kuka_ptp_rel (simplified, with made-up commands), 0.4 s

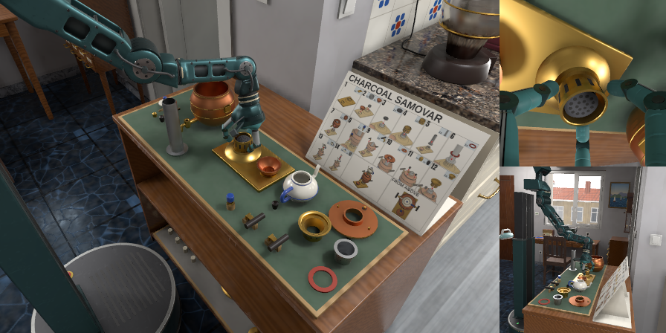R joints 20 40 44 -24 -79 -100, 549 -176 77, 3 28 -96, 11 95 28, 68, tips 0 -42 152, 37 21 153, -36 21 152. Torso joints 767. Base. Camera -19 -886 778, 48 57 -67, 77 -64 0

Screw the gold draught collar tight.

PTP_REL {A1 0.06, A2 -0.51, A3 1.01, A4 10.67, A5 13.73, A6 -44.15}
GRIP(67.9)
